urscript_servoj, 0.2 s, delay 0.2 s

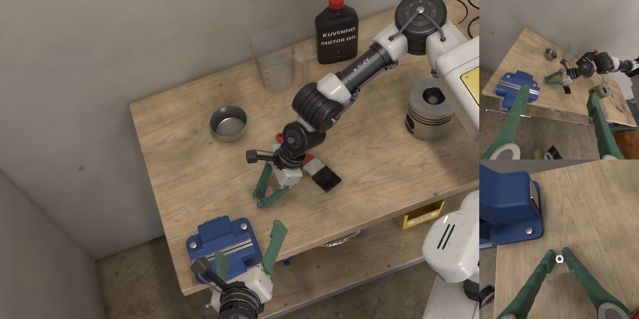R joints 136 42 -112 109 -46 -6 -69, 647 -175 18, 36 37 -86, 71 -71 0, 16. L joints 122 42 -54 128 -64 -1 -36, 536 37 291, 35 -78 -53, -68 -59 43, 124. Torso joints 355. Camera 233 347 1279, 35 -40 -85, -88 -44 -15
servoj([2.3723, 0.7334, -1.9478, 1.9062, -0.7965, -0.1128, -1.2121]) # right
rq_move(222) # right
servoj([2.1215, 0.7379, -0.9389, 2.2307, -1.1194, -0.0180, -0.6318]) # left
rq_move(0) # left
set_torso([0.355])

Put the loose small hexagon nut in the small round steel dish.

servoj([2.3763, 0.7343, -1.9454, 1.9059, -0.8000, -0.1082, -1.2105]) # right
rq_move(255) # right
